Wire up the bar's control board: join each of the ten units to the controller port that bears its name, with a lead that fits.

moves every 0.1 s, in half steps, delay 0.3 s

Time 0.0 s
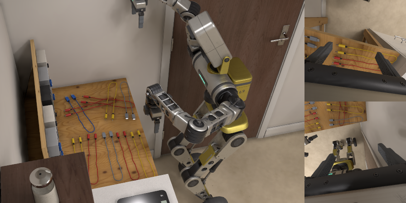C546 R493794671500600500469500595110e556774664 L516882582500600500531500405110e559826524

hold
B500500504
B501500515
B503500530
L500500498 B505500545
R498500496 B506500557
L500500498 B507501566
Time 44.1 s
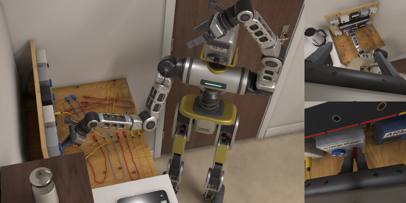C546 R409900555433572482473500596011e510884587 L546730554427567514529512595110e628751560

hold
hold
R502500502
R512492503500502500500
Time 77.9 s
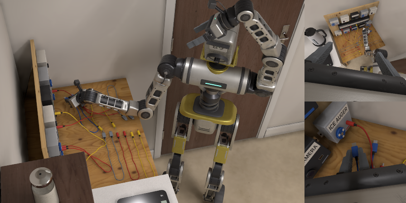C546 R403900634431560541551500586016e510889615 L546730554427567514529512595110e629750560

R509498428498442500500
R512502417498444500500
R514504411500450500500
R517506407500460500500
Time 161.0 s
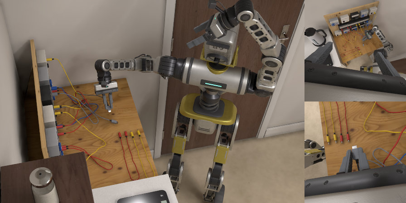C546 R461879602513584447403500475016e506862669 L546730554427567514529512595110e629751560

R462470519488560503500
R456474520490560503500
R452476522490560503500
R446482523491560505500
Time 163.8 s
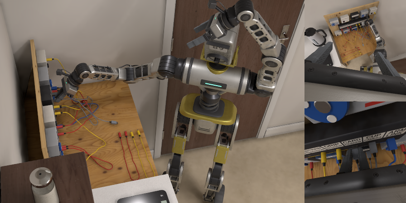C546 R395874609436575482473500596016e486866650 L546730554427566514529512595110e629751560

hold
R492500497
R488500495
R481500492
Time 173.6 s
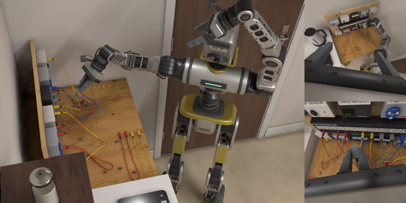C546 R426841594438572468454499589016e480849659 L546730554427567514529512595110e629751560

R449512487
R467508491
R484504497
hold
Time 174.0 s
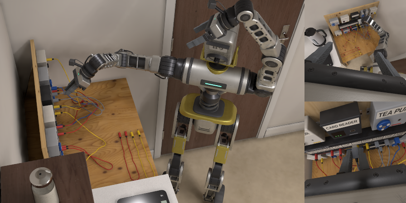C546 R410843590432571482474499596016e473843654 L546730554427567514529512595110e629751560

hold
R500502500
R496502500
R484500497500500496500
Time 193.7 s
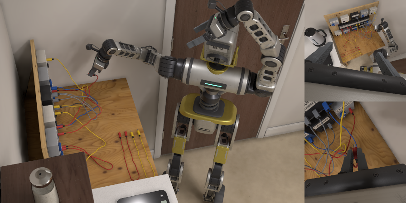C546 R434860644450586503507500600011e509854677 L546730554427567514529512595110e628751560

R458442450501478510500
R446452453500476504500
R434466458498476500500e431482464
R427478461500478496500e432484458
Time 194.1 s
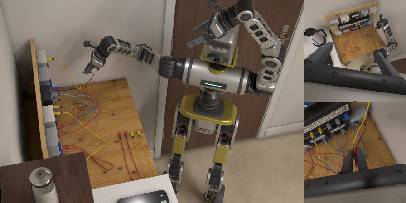C546 R428848634443582496493499600011e499849675 L546730554427567514529512595110e628751560

R423490463500482496500e434486452
R423496467500486498500e442488453
R430504475
R441510485502498500500
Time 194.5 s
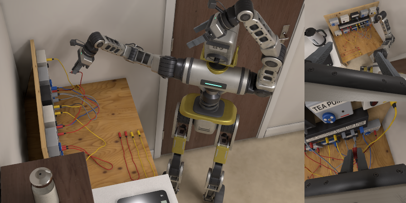C546 R415843626446583488478500598011e488846669 L546730554427567514529512595110e629751560

R459510490
R474506494
R488502497
hold
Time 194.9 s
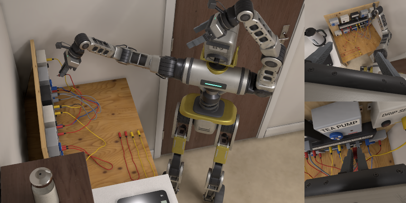C546 R400844621447584486473500596011e477842660 L546730554427567514529512595110e628751560

hold
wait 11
R484498497e489500485
R468498493e478500472
R468498493
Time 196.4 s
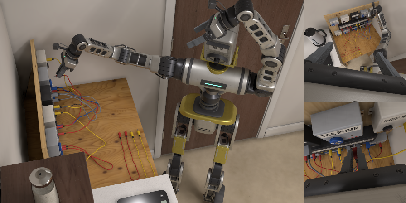C546 R399844621447583486473500596011e477841660 L546730554427567514529512595110e628751560

R478500494
R484498495
R482498494
R476498494
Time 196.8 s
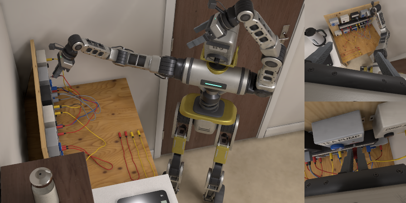C546 R394844620447584486473500596011e474841656 L546731554427567514529512595110e628751560

R472498493
hold
hold
R494500499
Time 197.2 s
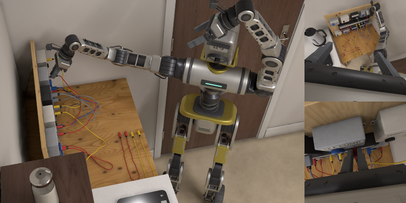C546 R392844619449585486473500596012e472839654 L546730554426566514529512595110e628751560

R504500502
hold
R504498502
hold
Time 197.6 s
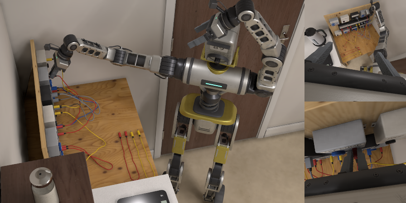C546 R390844619448585486473500596012e471839653 L546730554427566514529512595110e628751560

hold
R504498500500500500512
hold
hold
hold
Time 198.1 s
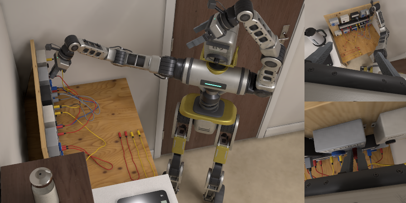C546 R391844619447583486473500596012e472840654 L546731554427567514529512595110e628751560

R502500500
R512494505
R527486509
R547476512
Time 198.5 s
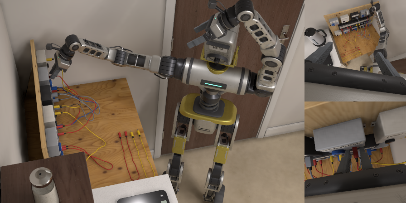C546 R391844619447583486473500596024e472840654 L546730554427567514529512595110e628751560

R562470520
R576468529498504500500
R585470540498510502500
R586476550499516506500e539526530
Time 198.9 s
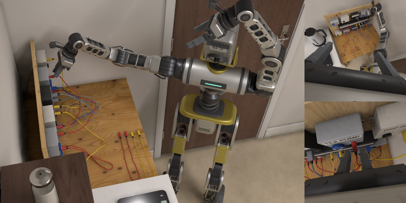C546 R398840621447583486473500596024e475843657 L546730554427567514529512595110e628751560

R583482558499520506500e548520541
R573488555499520506500e550510543
R558492545500518504500e543506536
R541496532500512504500e534506525
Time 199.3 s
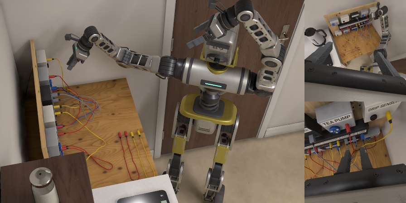C546 R416834630443581489481500598024e483848663 L546730554427567514529512595110e629751560

R526498520500508502500e523502516
R513498509e511498509
hold
hold
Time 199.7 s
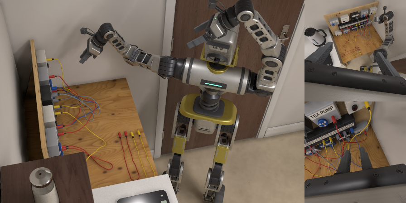C546 R427833638439579495492500600024e490849668 L546730554427567514529512595110e629751560

hold
B500500503
B499500510
R500500500 B497500521
R500500500 B496500533
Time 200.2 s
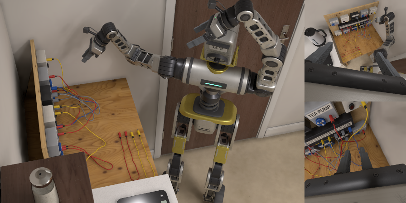C546 R428832639439579496494500600024e491849670 L546731554427567514529512595110e629750560

R500500500 B494500544
R500500498 B493500554
R500500498 L502500500 B492499562
R500500498 L502500500 B492499568
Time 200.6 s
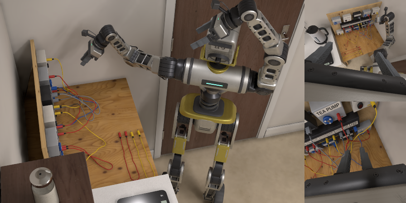C546 R427832631439579493488500599024e488849665 L549730553426567509523512597110e632750563

B491499573
B490500577
B490500580
B490499580
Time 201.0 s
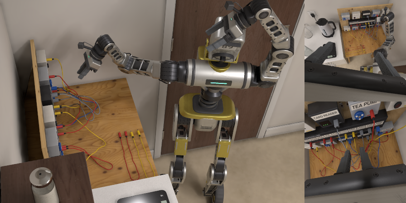C546 R428833601442579480468500595024e480849644 L563730550426567494503512599110e644750579

B490499579
B491499575
B491499570
B492499564
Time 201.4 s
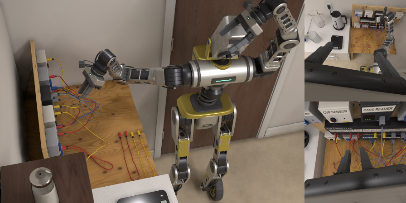C546 R436832568448579467447500585024e476849622 L580730550429566477480512597110e651750597

B493500556
B494500547
B495500537
R498500502 B497500526
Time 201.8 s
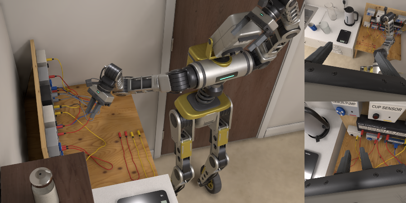C546 R447832544455579459432500574024e477849607 L592730552434566464462512592110e653750609

R498500502 L498500500 B499500515
R498500502 L498500498
hold
hold
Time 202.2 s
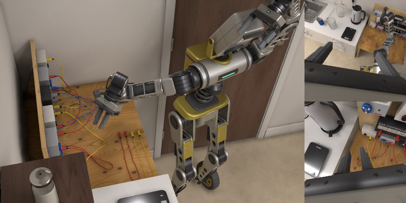C546 R457832530460579453424500565024e479849596 L600730556439567457452512587110e654750620

hold
hold
R500498502496506504500
R497502506491514509500
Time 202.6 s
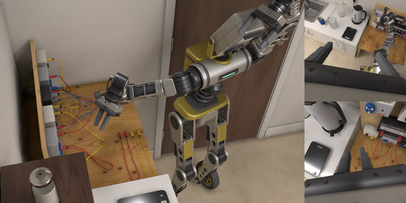C546 R457832529460579453424500564024e479849596 L600730555439567456451512586110e653750619

R492526519487522513500
R487552535484528517500
R483576549484530517500
R483588557486532517500
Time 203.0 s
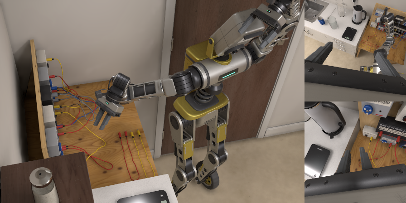C546 R457833530454575453428500570024e481852599 L600730555439567456451512586110e653750619

R485594559488534517500
R491594559491538515500
R500590562495548514500
R510582563497556510500
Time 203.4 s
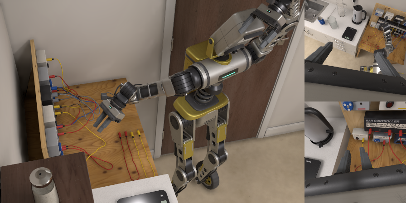C546 R453850541435563458446500584024e499868616 L600730555439567456451512586110e653750619

R521568560500558504500e563538494
R527558557500560500500e544532478
R531548553500562498500e532532463
R533540551501562494500e537538443
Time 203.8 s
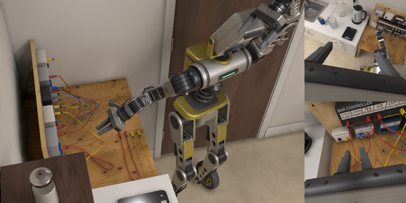C546 R454868554419556483479500598024e518879620 L600730555439567456451512586110e653750619

R538534548499562492500e555546421
R540532546499562492500e571546404
R542532544497562492500e575538400
R540532544497562492500e573524400
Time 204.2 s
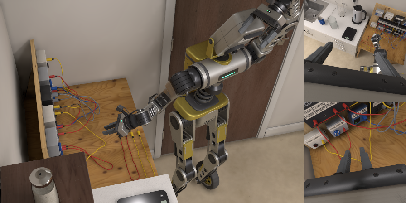C546 R461878565421558519523501597024e527887609 L600730555439567456451512586110e654750619

R538534542495562491500e572512398
R537538540495562491500e566502398
R531544535495562493500e556492397
R524550528492558495500e540482397
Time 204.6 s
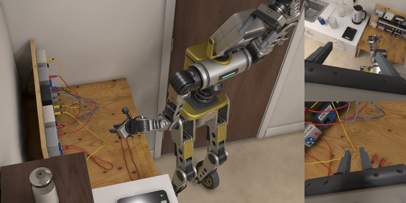C546 R470885574440563549564501577024e543893588 L600730555439567456451512586110e653750619

R514552519492552495500e525478406
R507548513494542497500e507476418
R501536508496530498500e499480442
R500524504496518498500e497486464
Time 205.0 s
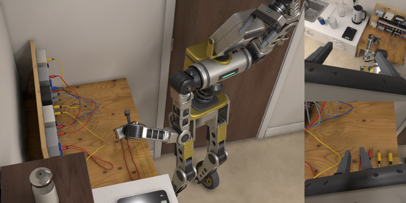C546 R475893580465568564588500547024e552891572 L600730555439567456451512586110e654750619

R500510502498508500500
hold
R500500500
R500500500500500500500
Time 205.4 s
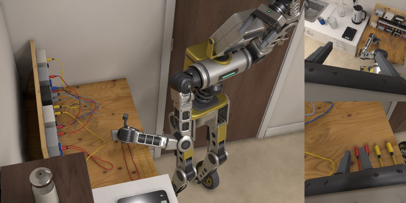C546 R476902582483571568597500524024e552886558 L600730555439567456451512586110e653750619

R500502500
R497510508e505496490
R495518516e509492485
R495528514e509496493
R497534510
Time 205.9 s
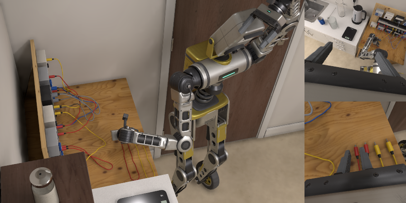C546 R476902582483571569597500524024e553886558 L600730555439567456451512586110e653750619

R499530506
R500518502
R500508500
hold
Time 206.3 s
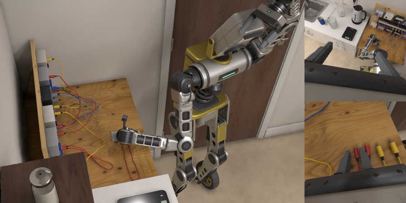C546 R476907585483571568597500524024e554886557 L600730555439567456451512586110e653750619

hold
R500500500498500500476
hold
hold
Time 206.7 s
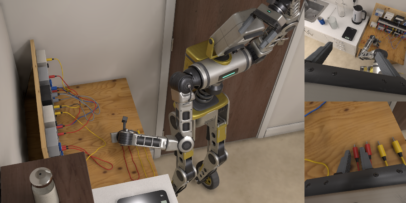C546 R475910585483571569597500524024e554886558 L600730555439567456451512586110e653750619

hold
R500492500502496500500
R500476500502492500500
R498452498502486500500
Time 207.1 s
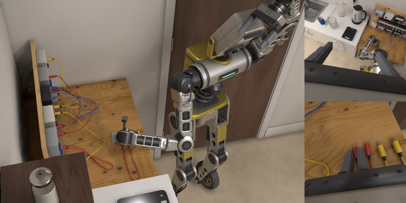C546 R475910585483571568597500524012e554886558 L600730555439567456451512586110e653750619

R495430493502476502500
R482422482506464503500
R463428464508450503500
R450440451508442505500
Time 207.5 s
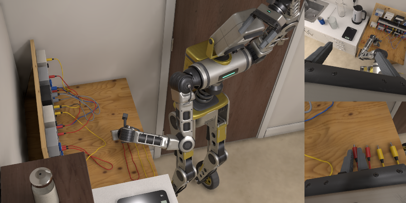C546 R475900584475571566594500535012e556886558 L600730555439567456451512586110e653750619

R443452445506438505500e486510523
R441460440506436505500e478512524
R437462440502436504500e468510519
R435460442500436502500e455506514
